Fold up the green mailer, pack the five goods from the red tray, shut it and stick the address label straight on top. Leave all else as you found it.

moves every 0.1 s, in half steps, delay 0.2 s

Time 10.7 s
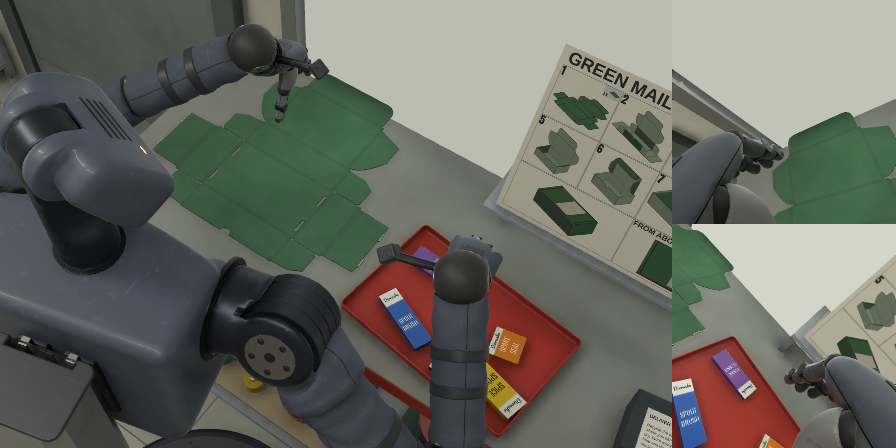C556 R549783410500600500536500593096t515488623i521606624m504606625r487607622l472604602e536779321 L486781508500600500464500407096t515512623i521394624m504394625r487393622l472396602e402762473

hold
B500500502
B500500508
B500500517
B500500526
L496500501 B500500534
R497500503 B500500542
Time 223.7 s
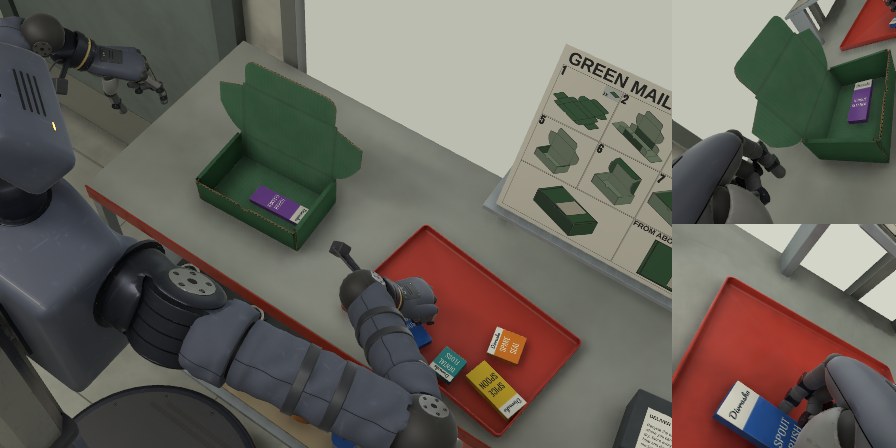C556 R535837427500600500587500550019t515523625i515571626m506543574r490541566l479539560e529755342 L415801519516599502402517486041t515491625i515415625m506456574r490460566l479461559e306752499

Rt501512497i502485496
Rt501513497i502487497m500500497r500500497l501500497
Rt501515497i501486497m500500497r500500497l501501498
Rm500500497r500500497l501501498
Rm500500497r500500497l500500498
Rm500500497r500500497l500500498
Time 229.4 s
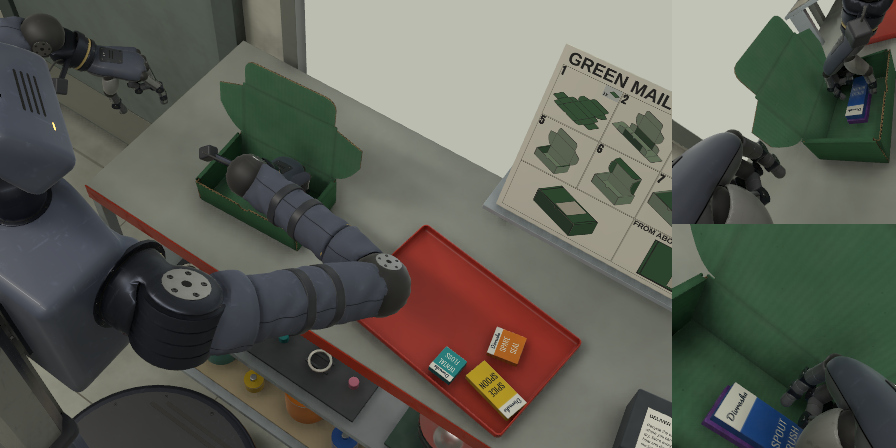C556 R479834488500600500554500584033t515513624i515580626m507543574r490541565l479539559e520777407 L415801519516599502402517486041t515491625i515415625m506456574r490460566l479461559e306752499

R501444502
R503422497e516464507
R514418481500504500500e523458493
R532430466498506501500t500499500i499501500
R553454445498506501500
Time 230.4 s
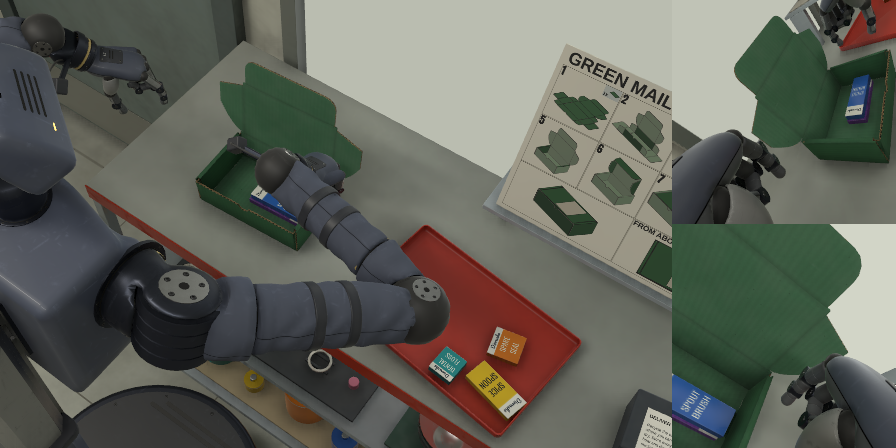C556 R496812471500600500559500581036t515512624i515582626m507543574r490540566l479539559e531764390 L415801519517599502402517486041t515491625i515415625m506456574r490460566l479461559e306752499

R572500422498508501500e501466394
R570504421500508500500
R570502421500508500500
R570498421500506500500t501498500i500501500
R574500419500506500500
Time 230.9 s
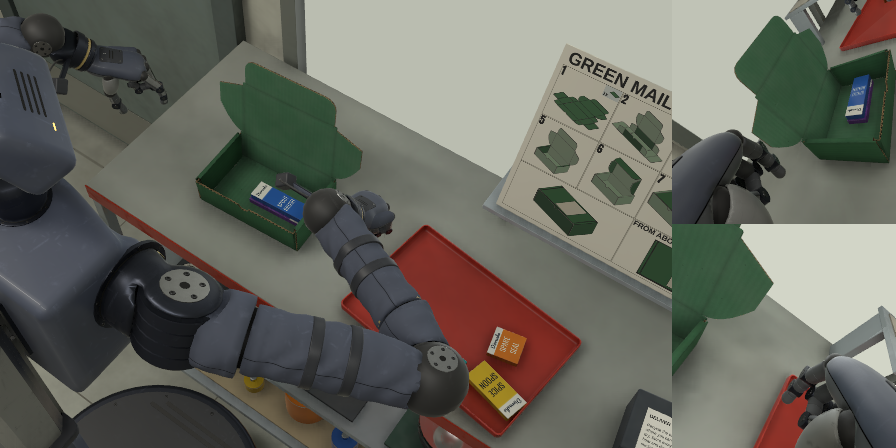C556 R516812450500600500564500576038t515510624i515584626m507543574r490540566l479539559e534756360 L415801519517599502402517486041t515491625i515415625m506456574r490460566l479461559e306752499

R578504420500508500500t500498500i500502500
R579504422500508500500
R574504421500508500500t500499500i500502500
R572502422500508500500t500499500
R572500422500508500500t500498500
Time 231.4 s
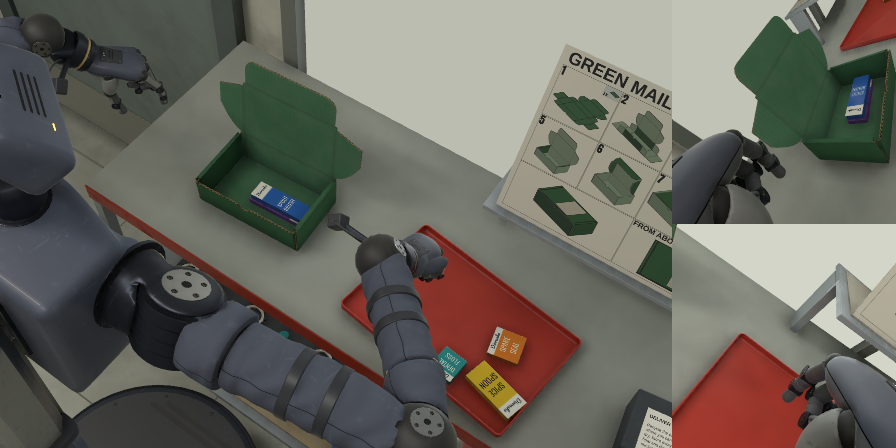C556 R537812430499600500569500572041t515508624i515585626m507543574r490540566l479539559e527745335 L415801519517599502402517486041t515491625i515415625m506456574r490460566l479461559e306752499

R574500421500508500500i500501500
R575504419499508498500t500498500i500502500
R579514422500508500500
R579524423500508500500e484492482
R576532425498508501500t500499500
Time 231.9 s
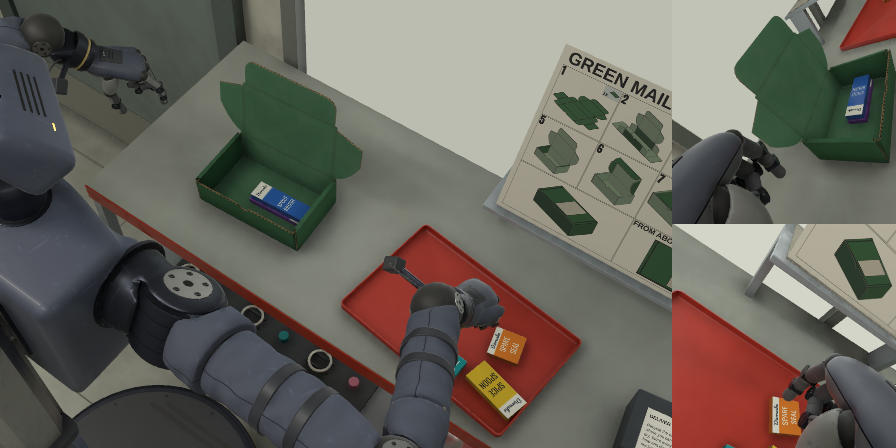C556 R557813409500600500574500567044t515506625i515588626m507543574r490540566l479539559e517735321 L415801519517599502402517486041t515491625i515415625m506456574r490460566l479461559e306752499

R565532431499506498500
R539522457499504498500
R513508484
hold
hold
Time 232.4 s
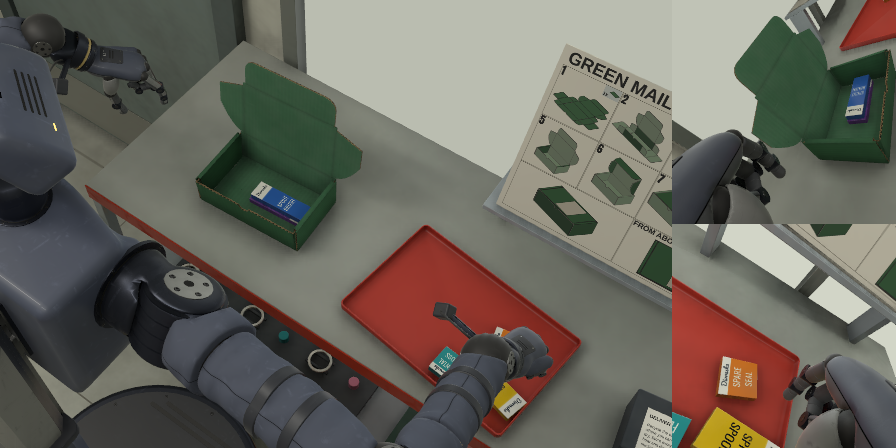C556 R573820393500600500578500563046t515505625i515588626m507543574r490540566l479539559e515733319 L415801519516599503402517486041t515491625i515415625m506456574r490460566l479461559e306752499

hold
R494530500i500501500
R488558498t500504500i500497500r500500499
R490570497t500501500i500500499r500501500
R496566500t500505500i500496500r500500499
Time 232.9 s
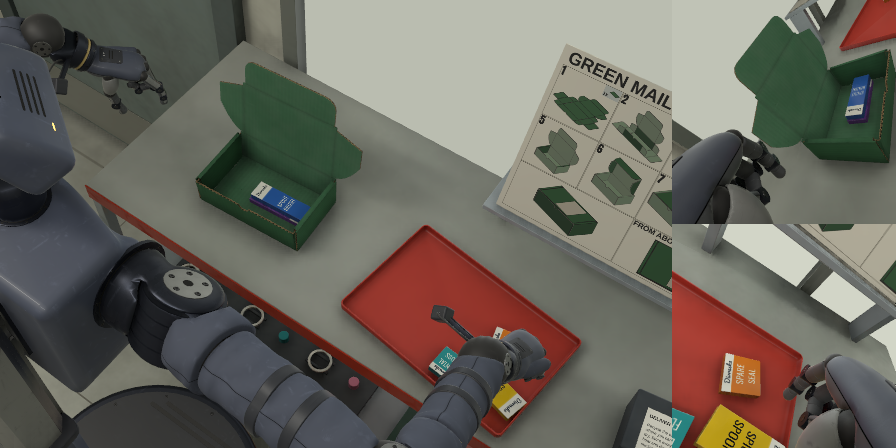C556 R572824393500600500578500563046t515505625i515588626m507543574r490540566l479539559e516734320 L415801519517599502402517486041t515491625i515415625m506456574r490460566l479461559e306752499

R496552501t500498500i500501500r500500501
R497534499t500498500i500501500
R499516496
R499504498
hold
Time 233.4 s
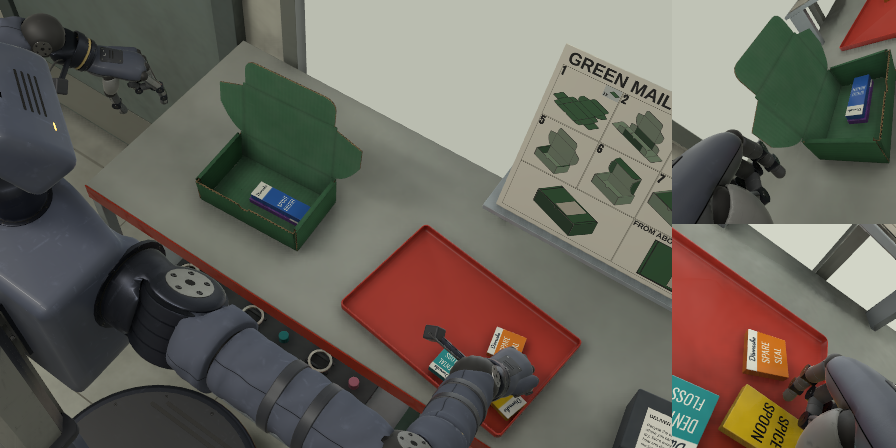C556 R571838393500600500578500563044t515506625i515587625m507543574r490540566l479539559e520739324 L415801519516599502402517486041t515491625i515415625m506456574r490460566l479461559e306752499

Rt500503500i500495500
R500500500t500511500i500488500
Ri500488500
Rt500510500i500488500
Rt500509500i500495500
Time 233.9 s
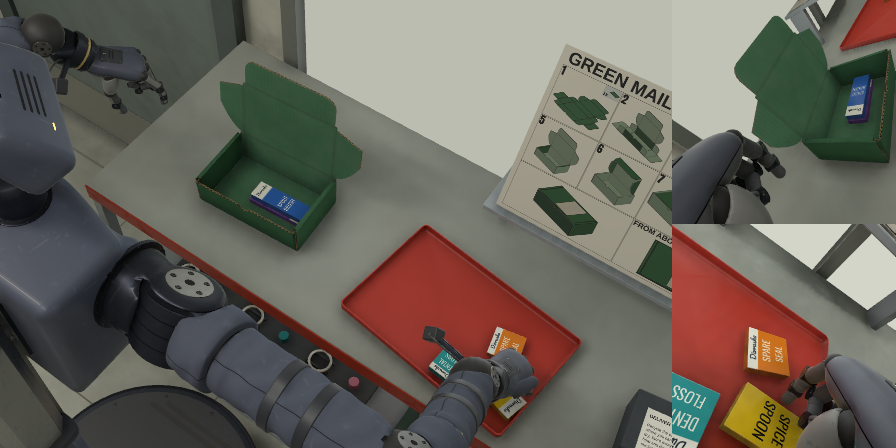C556 R571838393500600500578500563035t515512625i515580625m507543574r490540567l479539560e520739324 L415801519516599502402517486041t515491625i515415625m506456574r490460566l479461559e306752499

Rt500508500i500498500
Rt500502499i500495499r500500499
Rt501505499i502488498m500500497r500500497l500500497
Rt501509498i502484497
Rt501512498i502487497m500500497r500500497
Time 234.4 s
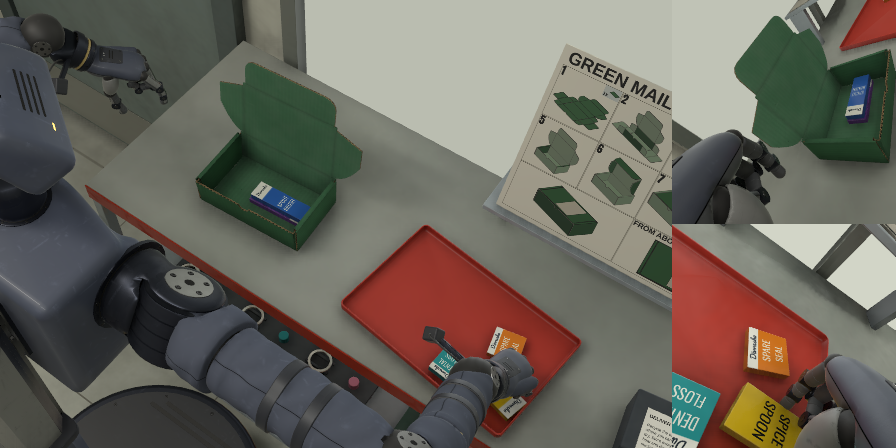C556 R571838393500600500578500563026t515518625i515574625m507543574r490540566l479539559e520739324 L415801519516599502402517486041t515491625i515415625m506456574r490460566l479461559e306752499

Rt501516497i501485497m500500497r500500497l501501498
Ri501486497m500500497r500500497l501501498
Rm500500497r500500497l501501498
Ri502485497m500500497r500500497l500500498
hold
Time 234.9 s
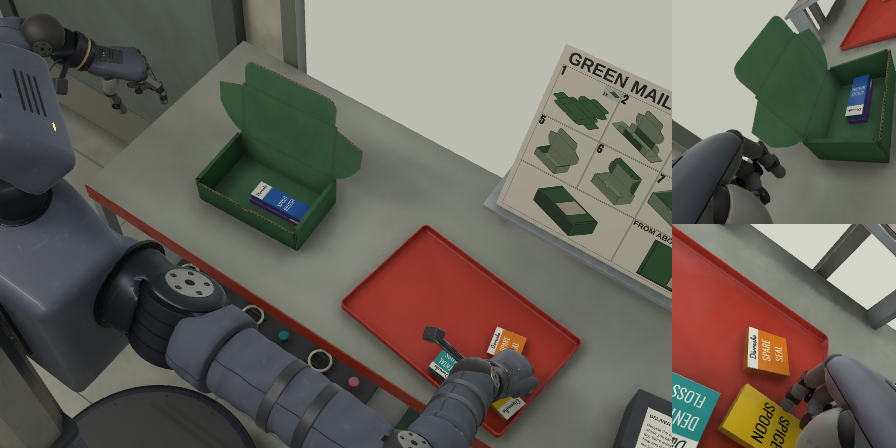C556 R571838393500600500578500563025t515517624i515572625m507543569r490540561l479540555e520739324 L415801519516599502402517486041t515491625i515415625m506456574r490460566l479461559e306752499

R500492500m500500497r500501497l500500498
R502454499
R498414501
R482400514500498500500m500501498r499501499l500501499
R462410534501494502500
R445432556501494502500
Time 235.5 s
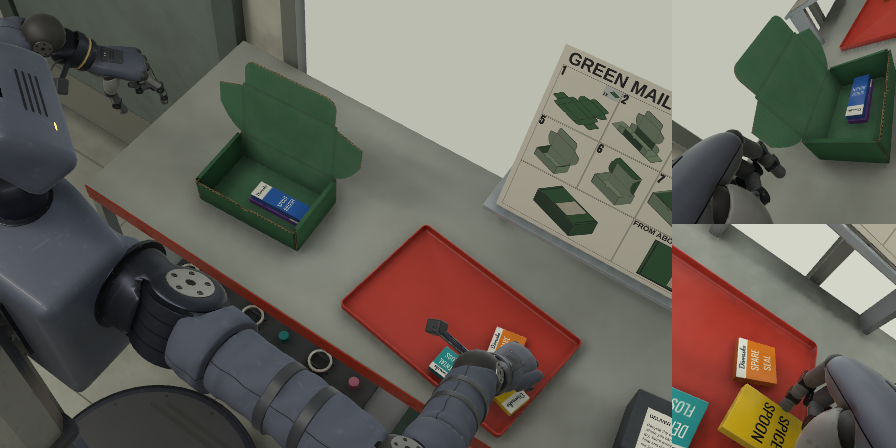C556 R571829393500600500578500563025t515518624i515572625m507544564r490541557l479541552e517735321 L415801519516599502402517486041t515491625i515415625m506456574r490460566l479461559e306752499

R434454573500494500500r500501499l500501499
R428472580500494500500
R426486581500494500500
R425494581500492500500
R423500582501492502500
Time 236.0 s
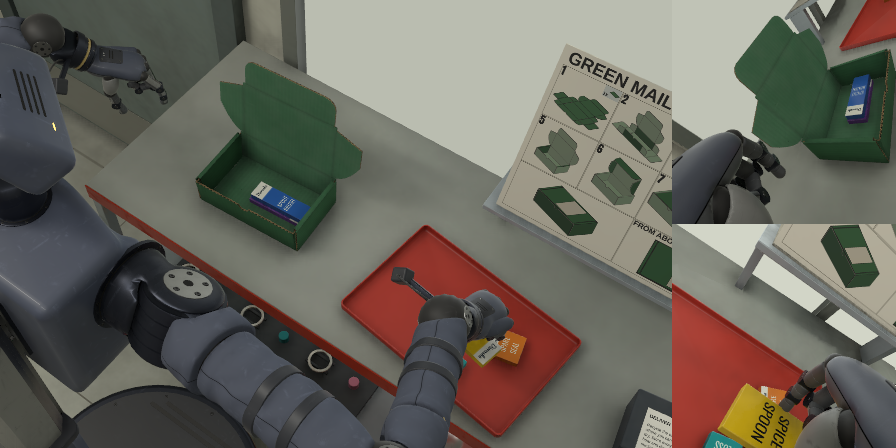C556 R556812408500600500575500567026t515518624i515572625m507545563r490542556l478542551e516733320 L415801519516599502402517486041t515491625i515415625m506456574r490460566l479461559e306752499

R425500583501492502500
R426500581500492500500
R428500578500492500500
R428498578500492500500e538540580
R428498578500492500500e535538589
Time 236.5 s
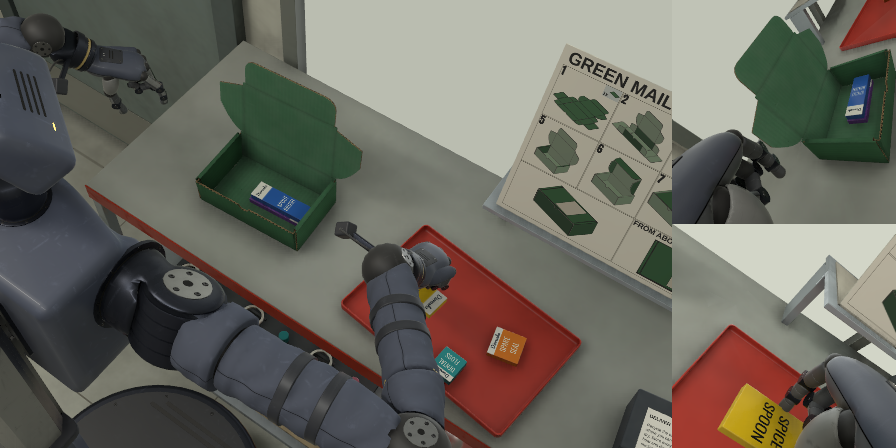C556 R536811429500600500570500572026t515518624i515572625m507545563r490542556l478542551e525743333 L415801519516599503402517486041t515491625i515415625m506456574r490460566l479461559e306752499

R428500578500492500500e530538593
R427504576500492500500
R429504575500492500500
R429504575500492500500
R428504578500492500500
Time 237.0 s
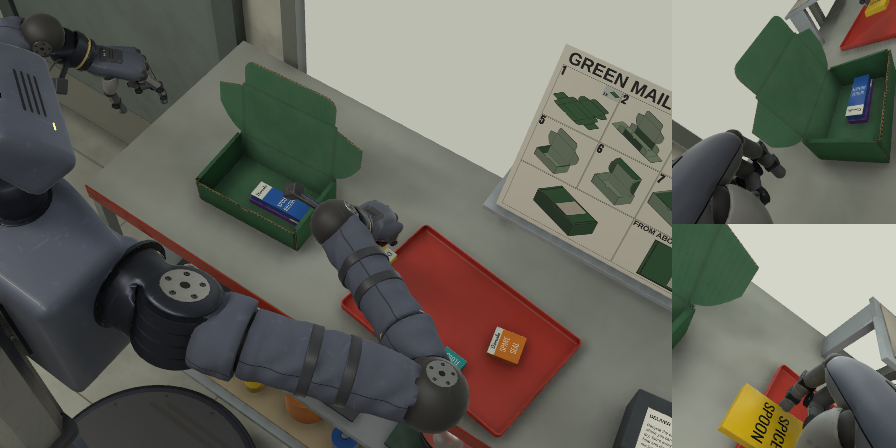C556 R516812449500600500564500577026t515518624i515572625m507545563r490542556l478542551e533754356 L415801519516599503402517486041t515491625i515415625m506456574r490460566l479461559e306752499

R426504581500492500500e492532615
R424506579500492500500e485526614
R428506578500494500500e478524608
R430506579500492500500e469524602
R429506577500492500500e464518598
